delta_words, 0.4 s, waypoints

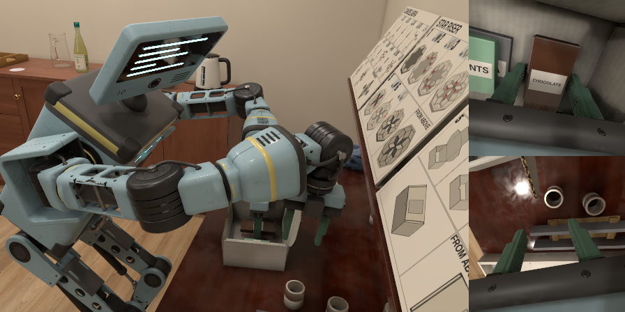R 157 474 624, -10 99 2, 99 10 -11, 56. L 91 645 881, 0 100 1, 11 -1 99, 58. Base. Camera 669, 2 43 90, 100 -4 0

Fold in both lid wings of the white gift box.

R up 1 L left 1 up 9 ccw 1 B500500500
